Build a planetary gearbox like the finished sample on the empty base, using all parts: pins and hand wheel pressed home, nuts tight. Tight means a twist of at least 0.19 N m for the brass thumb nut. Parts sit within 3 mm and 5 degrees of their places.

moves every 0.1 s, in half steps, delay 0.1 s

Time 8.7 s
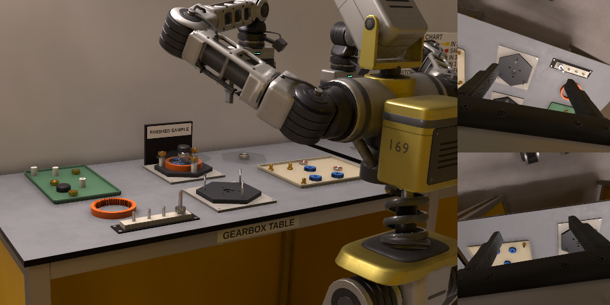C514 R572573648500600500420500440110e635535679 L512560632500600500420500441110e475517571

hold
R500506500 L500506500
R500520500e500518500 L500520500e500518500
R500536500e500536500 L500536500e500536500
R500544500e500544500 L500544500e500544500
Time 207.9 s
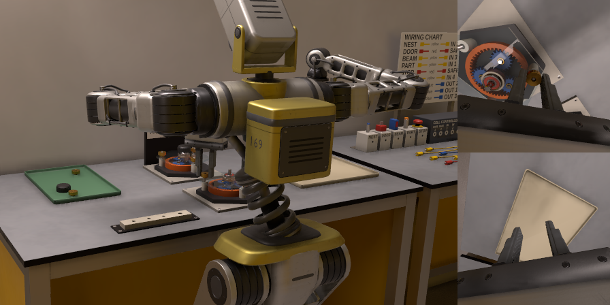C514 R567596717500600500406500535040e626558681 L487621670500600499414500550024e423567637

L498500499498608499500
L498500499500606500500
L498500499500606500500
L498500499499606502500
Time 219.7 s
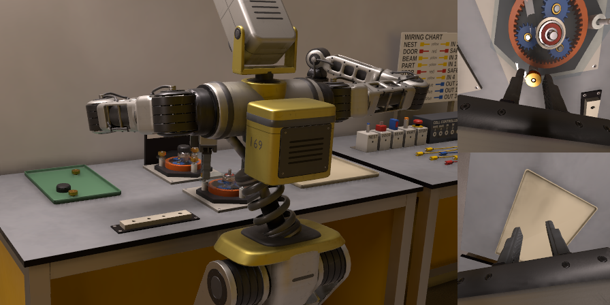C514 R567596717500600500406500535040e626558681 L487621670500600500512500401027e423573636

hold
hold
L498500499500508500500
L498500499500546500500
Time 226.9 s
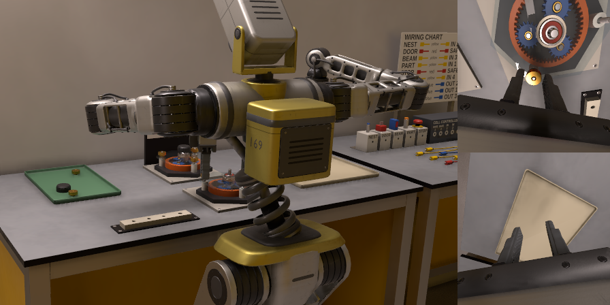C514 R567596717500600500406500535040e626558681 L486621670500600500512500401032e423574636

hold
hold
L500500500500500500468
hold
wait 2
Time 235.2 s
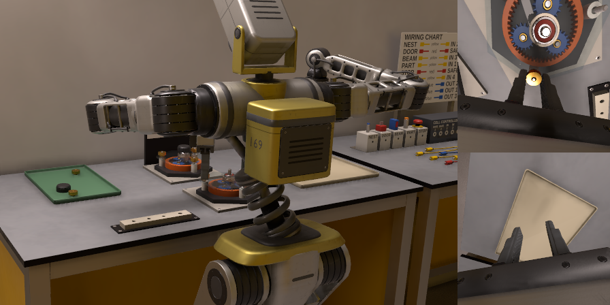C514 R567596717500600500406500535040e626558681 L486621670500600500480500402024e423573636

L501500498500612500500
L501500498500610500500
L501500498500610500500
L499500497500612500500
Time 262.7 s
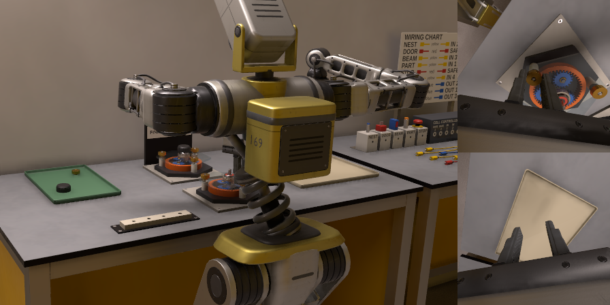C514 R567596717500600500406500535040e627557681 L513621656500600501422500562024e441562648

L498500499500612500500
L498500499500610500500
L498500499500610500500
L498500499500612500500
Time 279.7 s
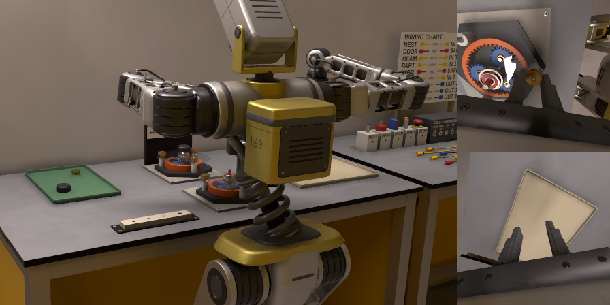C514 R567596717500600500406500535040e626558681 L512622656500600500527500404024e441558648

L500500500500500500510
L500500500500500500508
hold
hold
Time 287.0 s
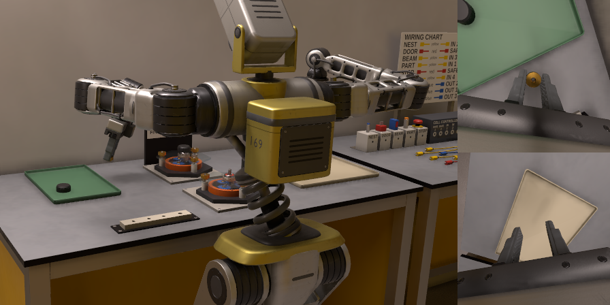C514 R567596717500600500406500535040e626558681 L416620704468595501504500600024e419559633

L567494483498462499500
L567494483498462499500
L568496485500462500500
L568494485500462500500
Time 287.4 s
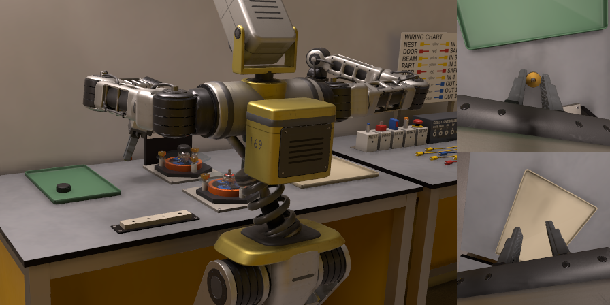C514 R567595717500600500406500535040e626558681 L429618701469595493479500598024e422559637

L568494483500464500500
L568494483500464500500
L568494485500462500500
L568494485500462500500e529494520
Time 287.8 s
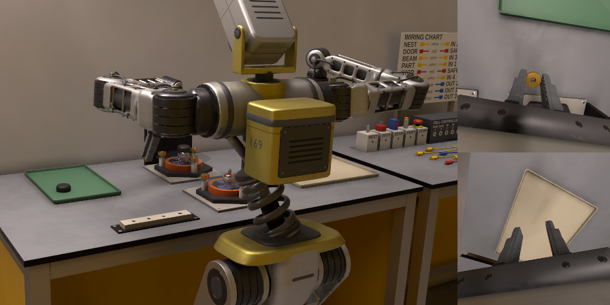C514 R567596717500600500406500535040e626558681 L446617697472595484450500587024e429561642

L568494485500462500500e527484519
Re501498498 L568492485500464500500e530480518
L568494485500464500500e532478517
L570496484500462500500e529488513
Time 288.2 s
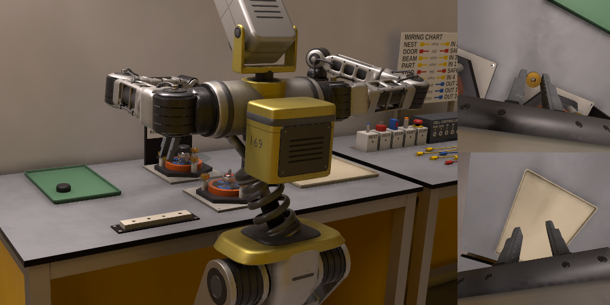C514 R567596717500600500406500535040e626558681 L461616694477595477428499570024e436557646

L570492486501462498500e527496513
L570492486501462498500
L570494486500462500500
L570494486498462499500
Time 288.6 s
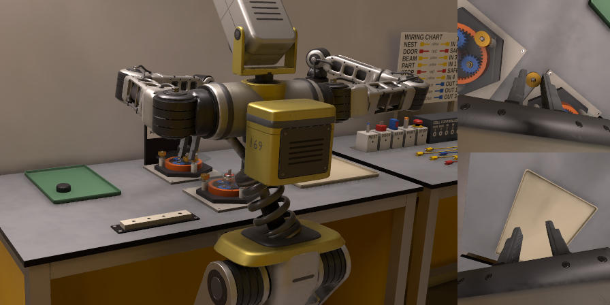C514 R567596717500600500406500535040e626559681 L476614691485595472412499547024e442557649

L568494485498464499500
L568496485500464500500
L570496486500462500500
L571496487500462500500
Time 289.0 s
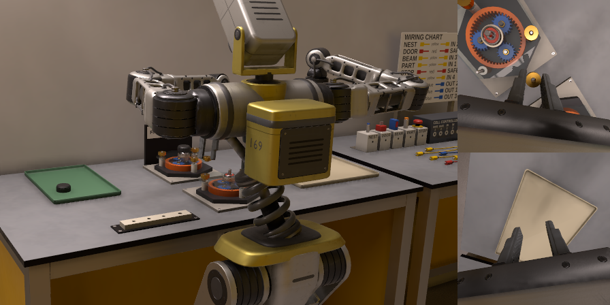C514 R567596717500600500406500535040e626559681 L491613688493595469402499521024e448558651

L571498489500462500500
L569502488500464500500
L564506488500466500500e522502504
L549510491503472499500
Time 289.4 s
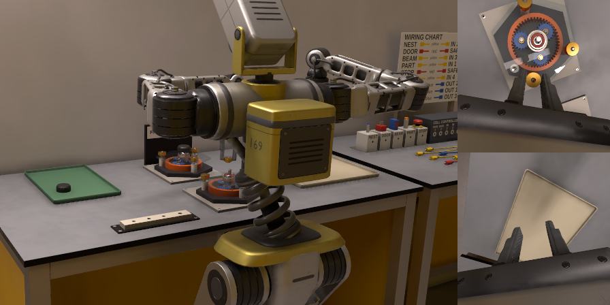C514 R567596717500600500406500535040e626558681 L506613685501595468400499493024e454559653

L533514493500480500500
L514512497500488500500
L504508500
hold
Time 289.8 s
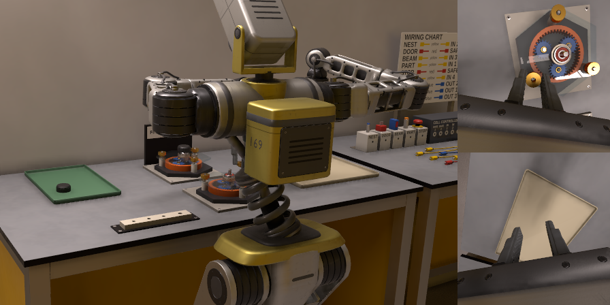C514 R567596717500600500406500535040e626558681 L512615684505595469402499480024e456561653

hold
hold
L499502502
L500504504
L501506503
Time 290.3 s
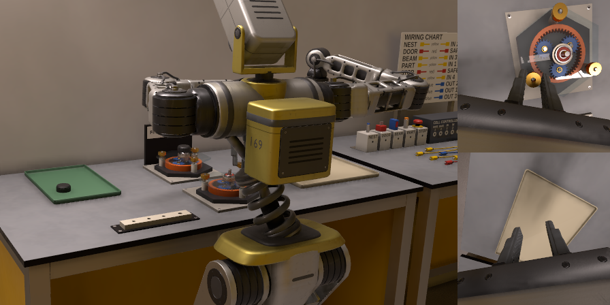C514 R567596717500600500406500535040e626558681 L512616685506595469402499480024e456561653

L500506500
L500508500
L499508502
hold
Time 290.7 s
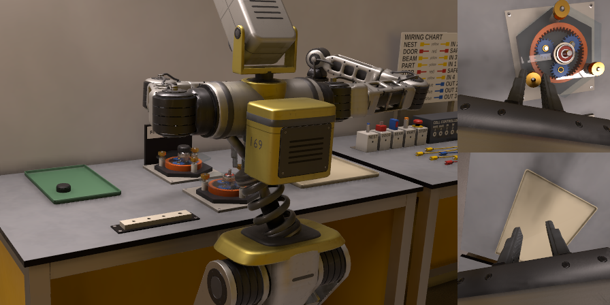C514 R567596717500600500406500535040e626558681 L512618685505595469402499480024e456562653

hold
hold
L500504500
L500508500
L500510500
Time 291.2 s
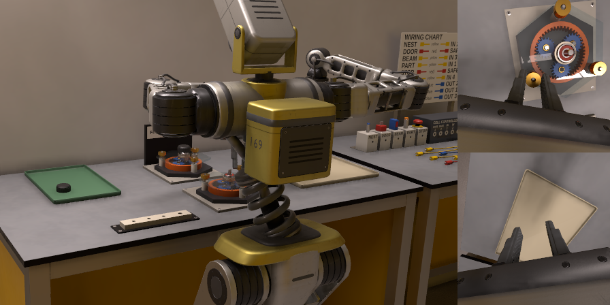C514 R567596717500600500406500535040e626558681 L512619685505595469402499480024e456563653

L500508500
hold
hold
L500502500500500500510
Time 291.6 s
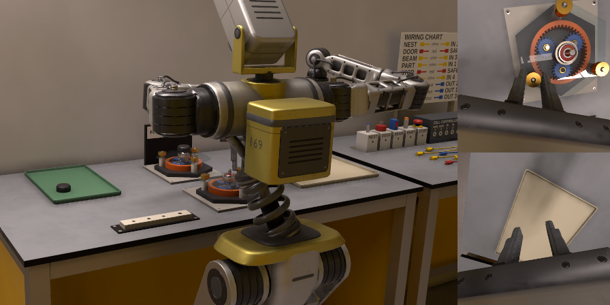C514 R567596717500600500406500535040e626558681 L512620685505595469402499480024e456563653

L500502500500500500508
hold
hold
L500500500502500501500
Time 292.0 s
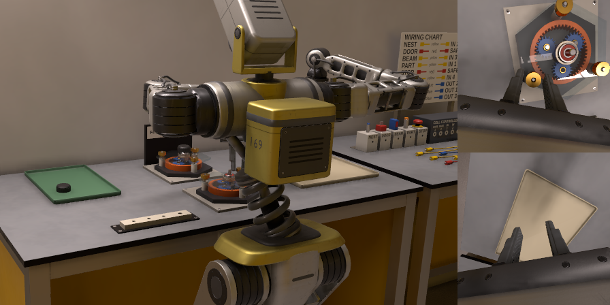C514 R567596717500600500406500535040e626558681 L512620685505595469402499480032e456563653

L502500501512500502500
L499502502523500502500
L499502504526500504500
L499502504528498504500
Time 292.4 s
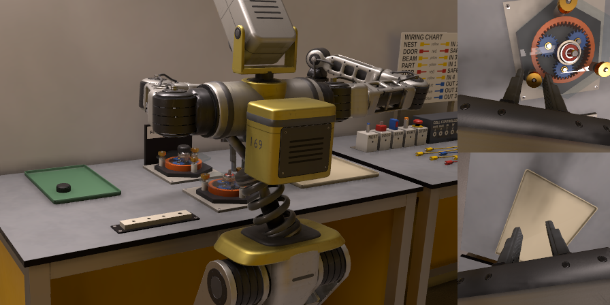C514 R567596717500600500406500535040e626558681 L512620685503598482402500480032e452561652

L500500504528500504500
L499500504526500504500e484480496
L499500502516500502500
hold
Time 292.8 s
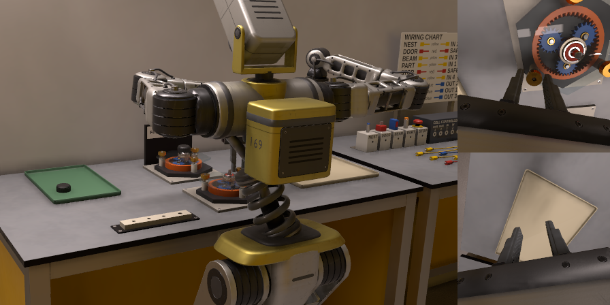C514 R567595717500600500406500535040e626558681 L512621686501600500402500480032e449558651

hold
L500500500500500500468
hold
hold
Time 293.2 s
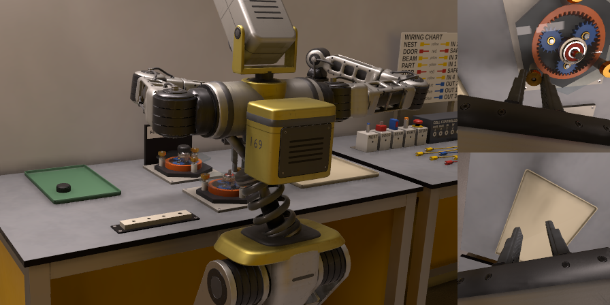C514 R567596717500600500406500535040e626558681 L512621686500600500402500480024e449558651

hold
L500500500500506500500
L500500500500542500500
L500500500500582500500
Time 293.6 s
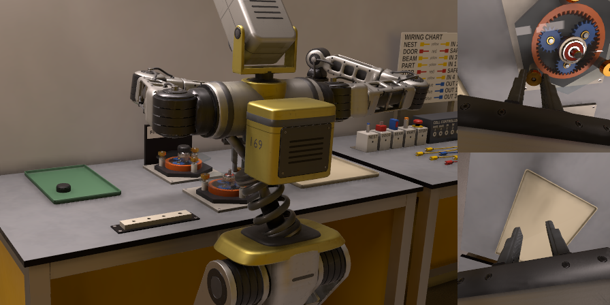C514 R567596717500600500406500535040e626558681 L512621686500600500400500492024e449558651

L500500500500602500500e504498501
L500500500500604500500
L500500500500604500500
L500500500500604500500
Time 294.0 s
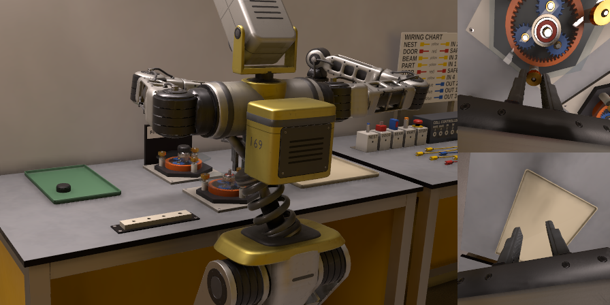C514 R567596717500600500406500535040e626558681 L512621686500600500423501563024e449558651

L500500500500606500500
L500500500500606500500e506500502
L500500500500604500500
L500500500500604500500
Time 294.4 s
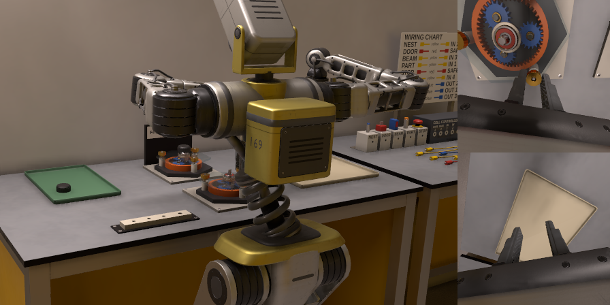C514 R567595717500600500406500535040e626558681 L512621686500600500490500599024e449559651

L500500500500604500500e504500501
L500500500500606500500
L500500500500606500500
L500500500499604502500e501500503
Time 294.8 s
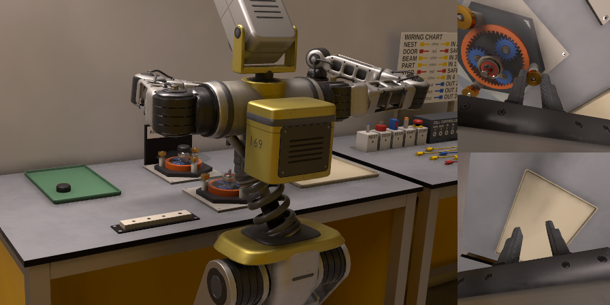C514 R567596717500600500406500535040e626558681 L512621686500600500555500583024e449559651

L500500500499604502500
L500500500498604499500
L500500500498604499500e499498502
L500500500500606500500
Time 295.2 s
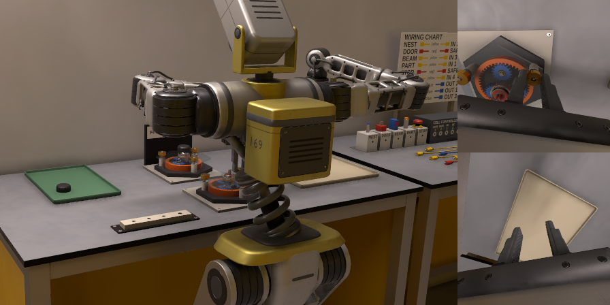C514 R567596717500600500406500535040e626558681 L512621686499600500599501512024e449560651

L500500500500606500500
L500500500500604500500
L500500500500604500500e499496502
L500500500500598500500
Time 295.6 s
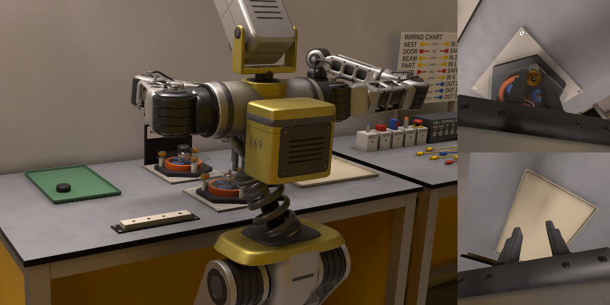C514 R567596717500600500406500535040e626558681 L512621686499600500579501438024e449560651

L500500500500562500500
hold
L500500500500504500500
hold
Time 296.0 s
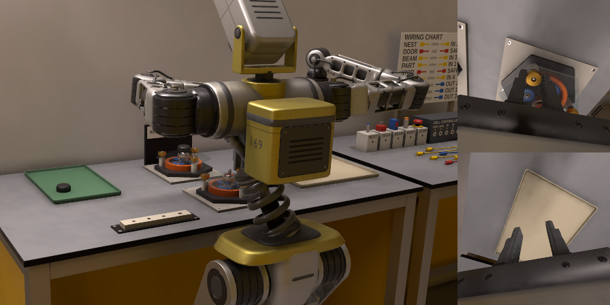C514 R567596717500600500406500535040e626558681 L512621686499600500559501419024e449560651

hold
L500500500500500500510
L500500500500500500508
hold
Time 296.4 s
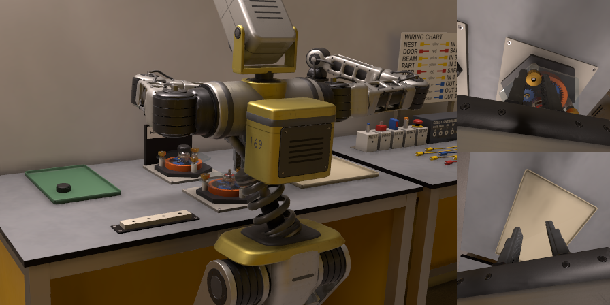C514 R567596717500600500406500535040e626558681 L512621686499600500559501419032e449560651

hold
L500500500500492500500
L500500500500456500500
L500500500500418500500
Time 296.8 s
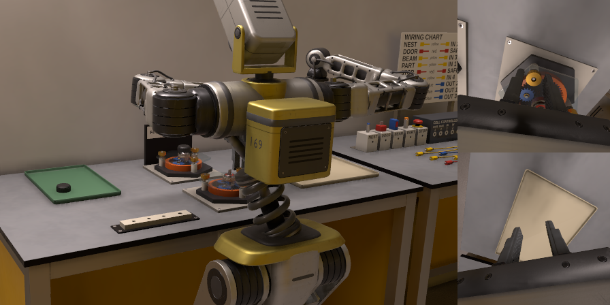C514 R567596717500600500406500535040e626558681 L512621686499600500569501428032e449560651

L500500500500402500500e501496503
L500500500500398500500
L500500500500396500500
L500500500500396500500e501498503
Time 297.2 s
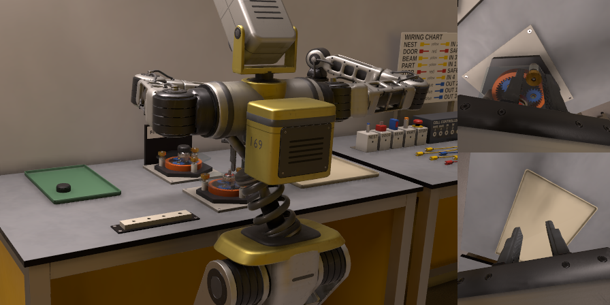C514 R567596717500600500406500535040e626558681 L512621686499600500600501494032e449560651

L500500500500398500500
L500500500499398502500
L500500500499396502500e501498503
L500500500502396501500
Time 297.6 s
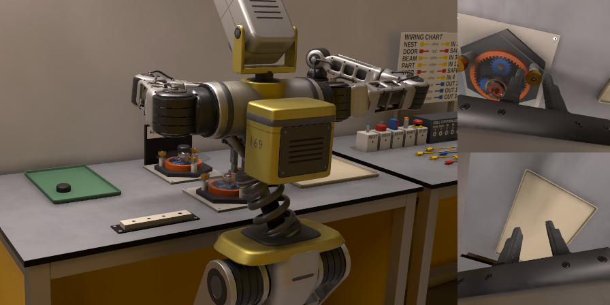C514 R567596717500600500406500535040e626558681 L512621686499600499576501565032e449559651

L500500500502398501500
L500500500500398500500e499498502
L500500500500396500500
L500500500500396500500
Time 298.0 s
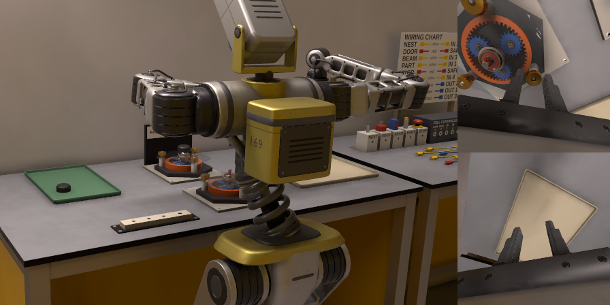C514 R567596717500600500406500535040e626557681 L512621686499600499509501600032e449559651

L500500500500398500500e499498502
L500500500500398500500
L500500500500398500500
Re500502500 L500500500500396500500e500494500
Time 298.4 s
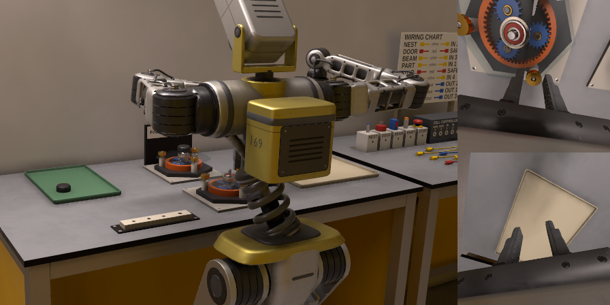C514 R567596717500600500406500535040e627557681 L512621686500600499438501578032e449559651

L500500500500396500500
L502500501500398500500
L500500500500398500500
L500500500500396500500e504494501
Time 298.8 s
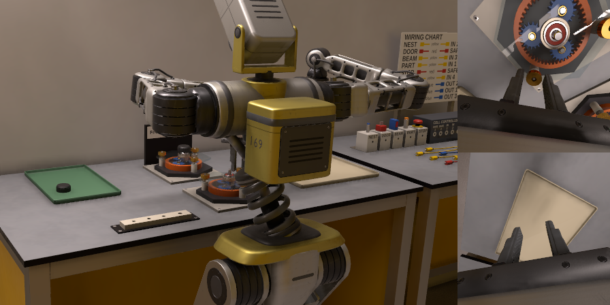C514 R567596717500600500406500535040e626558681 L512621686500600500401500513032e449559651

L500500500500396500500
L500500500500398500500
L500500500500398500500
L500500500500404500500e504494501
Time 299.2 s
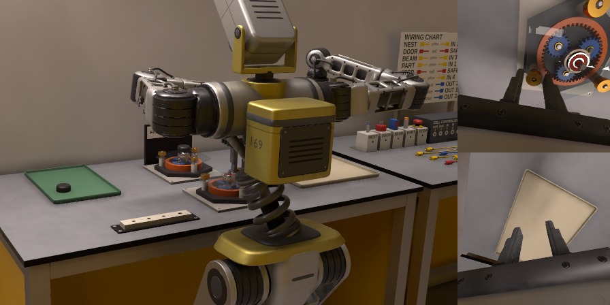C514 R567595717500600500406500535040e626558681 L512621686500600500420500441032e449558651

L500500500500438500500
hold
hold
L500500500
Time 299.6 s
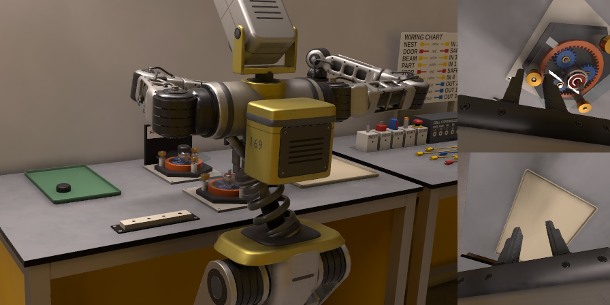C514 R567596717500600500406500535040e626558681 L512621686500600500439500421032e449557651

L500500500500500500468
hold
hold
hold
L500500500500508500500
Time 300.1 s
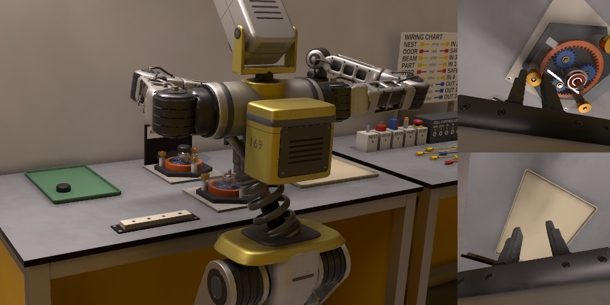C514 R567596717500600500406500535040e626558681 L512621686500600500439500421024e449557651

L500500500500544500500
L500500500500580500500
L500500500500598500500
L500500500500602500500e504498501
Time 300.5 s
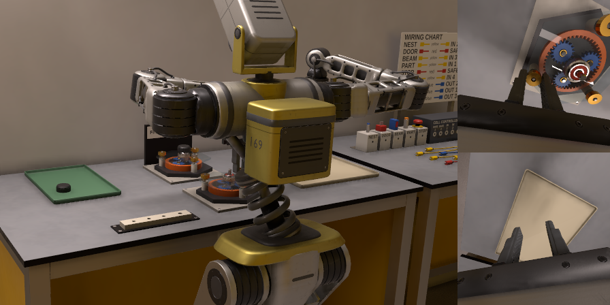C514 R567596717500600500406500535040e626558681 L512621686500600500413500451024e449558651

L500500500500604500500
L500500500500604500500
L500500500500604500500
L500500500499604502500e506500502
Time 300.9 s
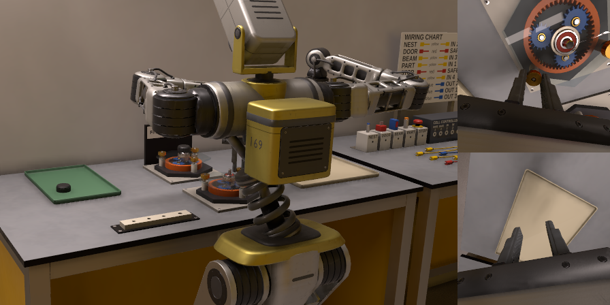C514 R567596717500600500406500535040e626558681 L512621686500600500403500526024e449559651

L500500500500602500500
L500500500500602500500
L500500500500604500500
Re500502500 L500500500500604500500e502496501
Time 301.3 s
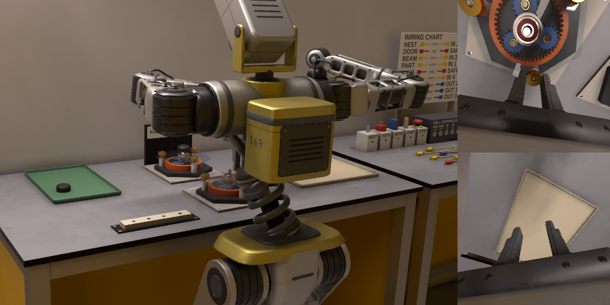C514 R567596717500600500406500535040e626557681 L512621686500600500448500586024e449559651

L500500500500604500500
L500500500500604500500
L500500500500602500500
L500500500499602502500
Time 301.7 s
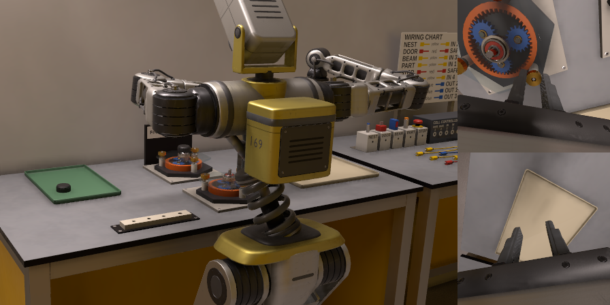C514 R567596717500600500406500535040e626558681 L512621686499600500523500597024e449559651

L500500500499604502500e501498503
L500500500500604500500
L500500500498604499500
L500500500497602501500e501498503
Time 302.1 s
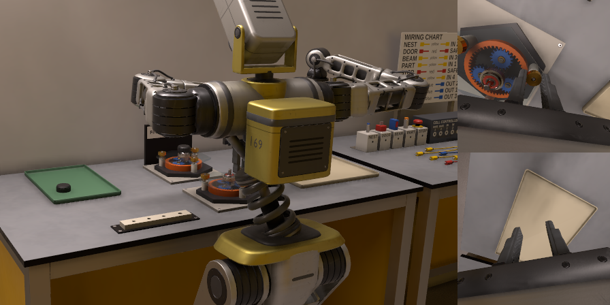C514 R567596717500600500406500535040e626558681 L512621686499600500584500554024e449560651

L500500500499602502500
L500500500500604500500
L500500500500604500500e499500502
L500500500500604500500
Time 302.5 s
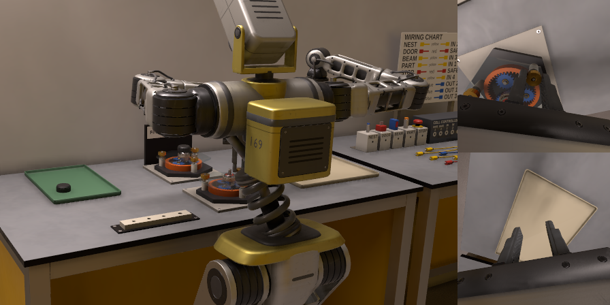C514 R567596717500600500406500535040e626558681 L512621686499600500598501481024e449560651

L500500500500604500500
L500500500500596500500e501498503
L500500500500560500500
hold
